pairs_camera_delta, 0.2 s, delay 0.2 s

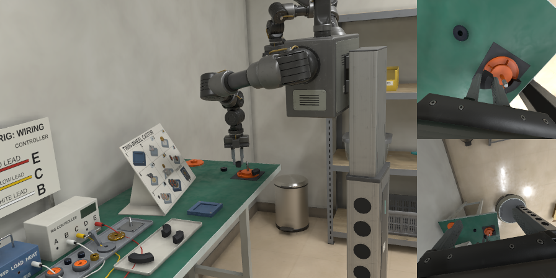R 349 -356 2165, 8 97 23, 92 2 -38, 110. L 135 103 1940, 8 97 23, 99 -5 -16, 24. Base. Camera 631, -8 -97 -23

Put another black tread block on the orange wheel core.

R: position x=+0 y=+0 z=+0 | L: position x=-1 y=+22 z=+7 rotation rx=+0.0 ry=+0.4 rz=+0.6 grip=-24 | base forward=+0 left=+0 turn_left=+0.0
